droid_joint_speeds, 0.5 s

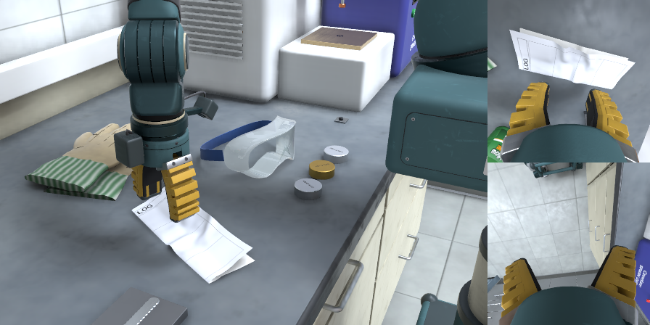R joints -34 50 -13 96 -11 45 33, 537 40 1042, 0 0 -100, 0 100 0, 87. L joints 93 47 -44 125 94 41 -50, -193 450 870, -1 0 -100, -35 -94 0, 54. Torso joints 205. Camera -680 81 1229, 79 41 -45, 46 -89 -1

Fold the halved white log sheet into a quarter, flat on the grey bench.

[0.00, 0.00, 0.00, 0.00, 0.00, 0.00, 0.00, 0.00, -0.39, 0.08, -0.25, 0.29, 0.52, 0.07, -1.28, 0.60, 0.001]
